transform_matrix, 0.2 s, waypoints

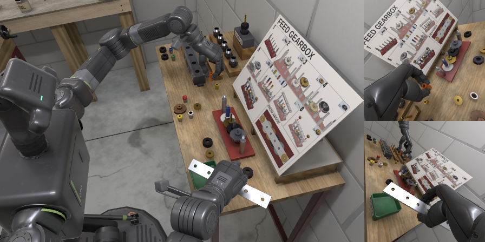R 508 -106 138, 25 28 -93, 62 69 37, 26, tips 15 25 124, 24 66 126, 6 67 125, -10 43 56, -22 42 51. L 559 324 147, 0 0 -100, -89 45 0, 7, tips 15 -35 125, 23 -57 125, 6 -57 125, -10 -43 56, -22 -42 51. Base. Camera 404 -448 782, 2 67 -74, 98 -14 -10
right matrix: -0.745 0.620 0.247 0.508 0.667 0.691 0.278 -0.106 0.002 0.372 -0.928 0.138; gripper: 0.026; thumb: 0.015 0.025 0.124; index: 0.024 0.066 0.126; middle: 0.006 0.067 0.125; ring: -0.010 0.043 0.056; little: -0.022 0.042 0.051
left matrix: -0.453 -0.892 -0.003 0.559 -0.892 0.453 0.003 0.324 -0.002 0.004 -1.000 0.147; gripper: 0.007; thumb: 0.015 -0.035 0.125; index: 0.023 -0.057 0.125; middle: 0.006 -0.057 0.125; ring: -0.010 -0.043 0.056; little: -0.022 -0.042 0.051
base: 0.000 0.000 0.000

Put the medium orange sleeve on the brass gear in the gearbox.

right matrix: -0.745 0.620 0.247 0.507 0.667 0.691 0.280 -0.106 0.003 0.373 -0.928 0.138; gripper: 0.011; thumb: 0.018 0.050 0.116; index: 0.022 0.054 0.122; middle: 0.006 0.056 0.121; little: -0.021 0.042 0.051
left matrix: -0.462 -0.887 0.000 0.565 -0.887 0.462 0.000 0.291 0.000 0.000 -1.000 0.148; gripper: 0.000; thumb: 0.015 -0.044 0.122; index: 0.023 -0.054 0.124; middle: 0.006 -0.052 0.124; ring: -0.011 -0.043 0.055; little: -0.021 -0.041 0.051
